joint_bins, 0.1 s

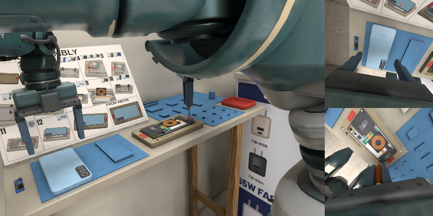R joints 86 21 -90 118 -94 90 -144, 327 -22 89, 0 0 -100, 87 -49 0, 15. L joints 86 79 -92 122 -94 85 43, 362 341 74, 0 0 -100, 1 -100 0, 92. Torso joints 385. Base. Camera -116 395 271, 77 -56 -31, -60 -80 -6

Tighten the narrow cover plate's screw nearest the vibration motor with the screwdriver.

128 128 128 128 128 128 120 0 128 128 128 128 128 128 128 212 128 128 128 128
